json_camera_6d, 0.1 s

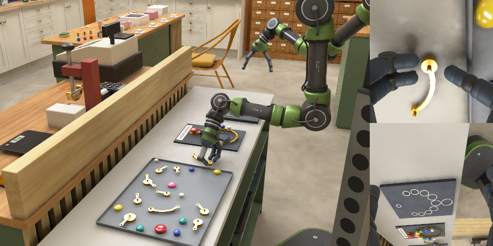R 391 -296 2173, -8 98 17, 95 13 -30, 126, tips 0 -75 146, 12 74 147, -12 74 147. L 95 156 1565, 0 91 41, -59 33 -74, 28, tips 0 23 129, 12 -22 130, -12 -22 131. Base. Camera 1608, 0 -91 -41
{"right": {"position": [0.391, -0.296, 2.173], "rotation": [0.313, -0.135, 0.940, 0.946, 0.129, -0.297], "gripper": 0.126, "thumb": [0.000, -0.075, 0.146], "index": [0.012, 0.074, 0.147], "middle": [-0.012, 0.074, 0.147]}, "left": {"position": [0.095, 0.156, 1.565], "rotation": [0.809, 0.238, -0.537, -0.588, 0.329, -0.739], "gripper": 0.028, "thumb": [0.000, 0.023, 0.129], "index": [0.012, -0.022, 0.130], "middle": [-0.012, -0.022, 0.131]}, "base": [0.000, 0.000, 0.000]}

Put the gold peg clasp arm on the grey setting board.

{"right": {"position": [0.391, -0.296, 2.173], "rotation": [0.313, -0.135, 0.940, 0.946, 0.129, -0.297], "gripper": 0.126, "thumb": [0.000, -0.075, 0.146], "index": [0.012, 0.074, 0.147], "middle": [-0.012, 0.074, 0.147]}, "left": {"position": [0.095, 0.158, 1.566], "rotation": [0.809, 0.237, -0.538, -0.588, 0.329, -0.739], "gripper": 0.028, "thumb": [0.000, 0.023, 0.129], "index": [0.012, -0.022, 0.131], "middle": [-0.012, -0.022, 0.130]}, "base": [0.000, 0.000, 0.001]}
